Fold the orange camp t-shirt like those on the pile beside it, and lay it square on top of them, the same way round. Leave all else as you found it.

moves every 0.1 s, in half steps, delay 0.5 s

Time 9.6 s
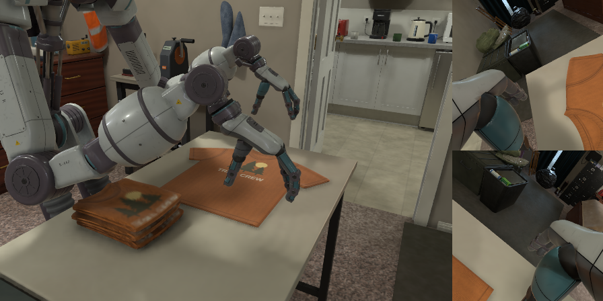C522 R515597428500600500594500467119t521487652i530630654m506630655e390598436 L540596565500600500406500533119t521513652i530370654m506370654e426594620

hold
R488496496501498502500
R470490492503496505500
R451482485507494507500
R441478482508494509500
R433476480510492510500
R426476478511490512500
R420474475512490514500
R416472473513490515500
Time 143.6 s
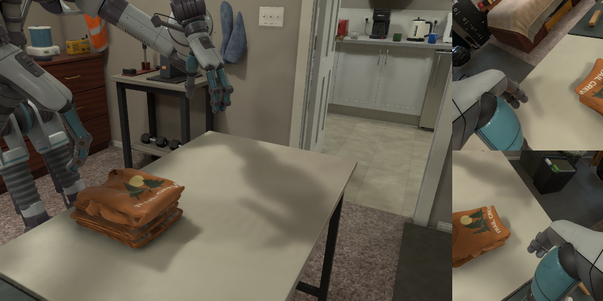C522 R417560387470595507595530509116t521490653i530625654m505627655e296505387 L481564488493599507435490575110t521507653i530376655m506377655e458552609

hold
hold
hold
hold
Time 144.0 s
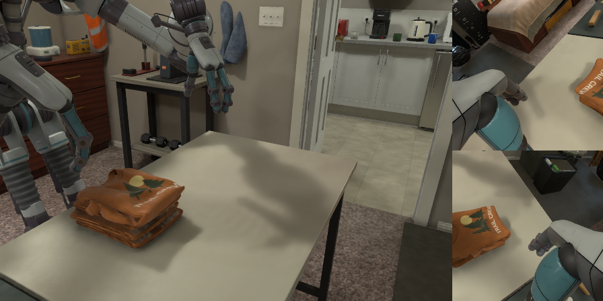C522 R417560387470595507595530509119t522486651i530630653m505630655e296505387 L481564488493599507435490575119t522513652i530373654m506370655e458552609

hold
hold
hold
hold
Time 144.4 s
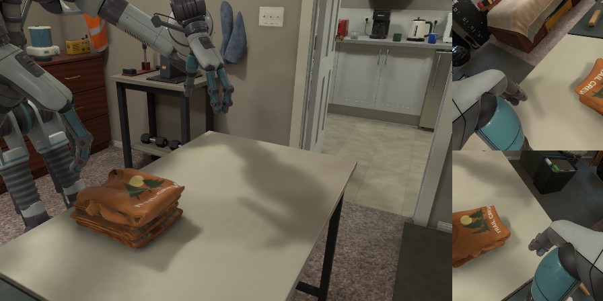C522 R417560387469595507595530509119t522486651i530630653m505630655e296505387 L481564488493599507435490575119t522514652i530373654m506370655e458552609

hold
hold
hold
hold
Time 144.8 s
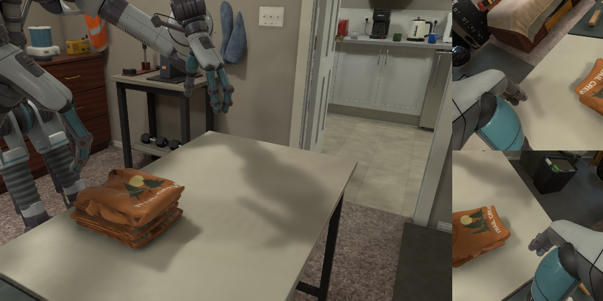C522 R417560387469595507595530509119t522486651i530630653m505630655e296505387 L481564488493599507435490575119t522514652i530373654m506370655e458552609

done
